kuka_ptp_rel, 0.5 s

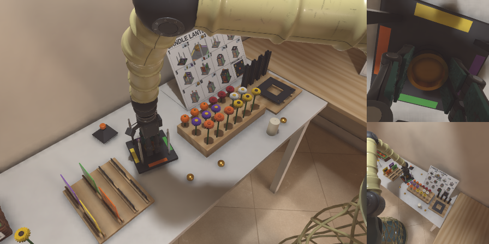R joints 102 -8 -27 95 73 -30 -99, 702 -381 45, 0 0 -100, 50 -87 0, 48. Torso joints 843. Base. Camera 529 278 878, 5 -68 -73, -100 -7 0

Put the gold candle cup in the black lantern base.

PTP_REL {A1 -0.48, A2 0.23, A3 0.20, A4 -0.44, A5 0.03, A6 0.26, A7 0.00}
GRIP(39.9)
